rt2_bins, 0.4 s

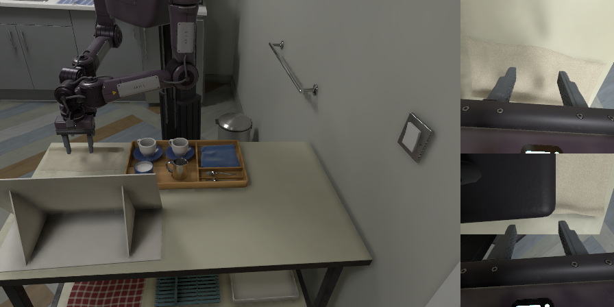R 341 -29 77, 5 1 -100, 80 -60 3, 60. L 404 62 76, 4 0 -100, 79 -61 3, 60. Base. Camera 803 1020 758, -64 -50 -58, -65 76 7

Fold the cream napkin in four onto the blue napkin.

0 123 133 127 126 136 106 115 138 129 129 127 135 107 116 128 128 128
